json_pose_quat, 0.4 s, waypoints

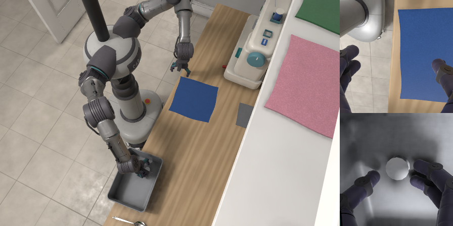R 348 -384 799, 24 18 -95, 4 -98 -18, 28, tips 0 -20 96, 8 20 97, -8 17 96. L 303 72 871, -7 0 -100, 100 0 -7, 64, tips 0 38 96, 8 -38 97, -8 -38 97. Camera 505 -493 1845, -15 34 -93, 91 42 0
{"right": {"position": [0.348, -0.384, 0.799], "rotation": [0.091, -0.988, -0.007, -0.123], "gripper": 0.028, "thumb": [0.000, -0.020, 0.096], "index": [0.008, 0.020, 0.097], "middle": [-0.008, 0.017, 0.096]}, "left": {"position": [0.303, 0.072, 0.871], "rotation": [0.023, -0.708, -0.705, 0.025], "gripper": 0.064, "thumb": [0.000, 0.038, 0.096], "index": [0.008, -0.038, 0.097], "middle": [-0.008, -0.038, 0.097]}}

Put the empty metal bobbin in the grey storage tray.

{"right": {"position": [0.347, -0.386, 0.806], "rotation": [0.087, -0.989, -0.008, -0.121], "gripper": 0.034, "thumb": [0.000, -0.022, 0.096], "index": [0.008, 0.021, 0.097], "middle": [-0.008, 0.027, 0.098]}, "left": {"gripper": 0.065, "index": [0.008, -0.039, 0.096], "middle": [-0.008, -0.039, 0.096]}}
